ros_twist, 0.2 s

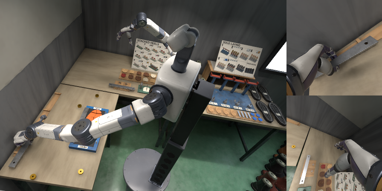R 538 -317 432, 0 0 -100, 100 0 0, 96, tips 15 -12 123, 21 106 124, 4 106 125, -13 107 122, -28 104 102. L 700 505 26, 4 2 -100, -94 -35 -5, 27, tips 15 -25 124, 24 -67 125, 6 -67 125, -10 -40 59, -21 -39 54. Camera -39 786 1066, 22 -70 -68, -89 -43 16

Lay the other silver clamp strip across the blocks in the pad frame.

right_twist: {linear: {x: 0.000, y: 0.000, z: 0.000}, angular: {x: 0.00, y: 0.00, z: 0.00}}
right_gripper: {position: 0.096}
right_thumb: {thumb_x: 0.000, thumb_y: 0.000, thumb_z: 0.000}
right_index: {index_x: 0.000, index_y: 0.000, index_z: 0.000}
right_middle: {middle_x: 0.000, middle_y: 0.000, middle_z: 0.000}
right_ring: {ring_x: 0.000, ring_y: 0.000, ring_z: 0.000}
right_little: {little_x: 0.000, little_y: 0.000, little_z: 0.000}
left_twist: {linear: {x: 0.000, y: 0.000, z: 0.000}, angular: {x: 0.00, y: 0.00, z: 0.00}}
left_gripper: {position: 0.013}
left_thumb: {thumb_x: 0.000, thumb_y: 0.000, thumb_z: 0.000}
left_index: {index_x: 0.000, index_y: 0.000, index_z: 0.000}
left_middle: {middle_x: 0.000, middle_y: 0.000, middle_z: 0.000}
left_ring: {ring_x: 0.001, ring_y: -0.004, ring_z: -0.011}
left_little: {little_x: -0.002, little_y: -0.005, little_z: -0.008}
